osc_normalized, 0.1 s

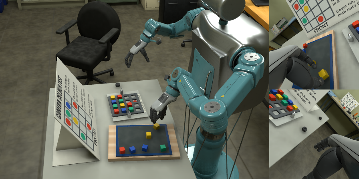R 353 -323 78, -11 0 -99, 99 0 -11, 96, tips 15 -12 123, 21 106 124, 4 106 125. L 412 151 76, 0 0 -100, -93 -36 0, 16, tips 15 -25 124, 15 -68 125, 7 -43 74. Base. Camera 837 1112 1024, -25 -76 -60, -95 30 2

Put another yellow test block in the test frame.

[0.000, 0.000, 0.000, 0.000, 0.000, 0.000, -1.00, 0.000, 0.000, 0.000, 0.000, 0.000, 0.000, 0.000, 0.000, 0.000, 0.007, 0.007, -0.045, 0.000, 0.000, 0.000, 0.65, 0.000, 0.000, 0.000, 0.000, 0.000, 0.000, 0.000, 0.000, 0.000, 0.000, 0.000, 0.000]
